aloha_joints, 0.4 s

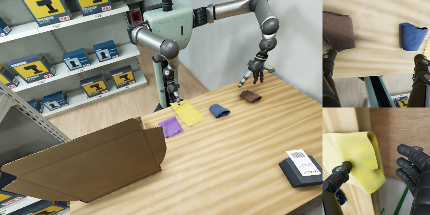R joints 96 -13 -144 133 -78 -52 65, 377 -104 -5, 58 0 -81, -81 0 -58, 74, tips 0 -50 144, 23 42 147, 0 42 147, -23 42 147. L joints 112 55 -116 95 -65 19 -130, 582 301 166, 12 -27 -95, 11 -95 29, 126, tips 0 75 145, 23 -102 129, 0 -74 147, -23 -102 129. Torso joints 736. Base. Camera 1082 -391 805, -65 15 -74, 35 93 -12
[1.953, 0.965, -2.025, 1.665, -1.129, 0.329, -2.269, 1.00, 0.000, 0.075, 0.145, 0.023, -0.102, 0.129, 0.000, -0.074, 0.147, -0.023, -0.102, 0.129, 1.678, -0.225, -2.514, 2.329, -1.353, -0.909, 1.132, 0.59, 0.000, -0.050, 0.144, 0.023, 0.042, 0.147, 0.000, 0.042, 0.147, -0.023, 0.042, 0.147, 0.736, 0.000, 0.000, 0.000]

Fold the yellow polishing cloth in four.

[1.953, 0.964, -2.025, 1.664, -1.129, 0.329, -2.269, 1.00, 0.000, 0.075, 0.145, 0.023, -0.102, 0.129, 0.000, -0.074, 0.147, -0.023, -0.102, 0.129, 1.678, -0.228, -2.513, 2.334, -1.359, -0.908, 1.142, 0.57, 0.000, -0.046, 0.145, 0.023, 0.043, 0.147, 0.000, 0.044, 0.147, -0.023, 0.044, 0.147, 0.736, 0.000, 0.000, 0.000]
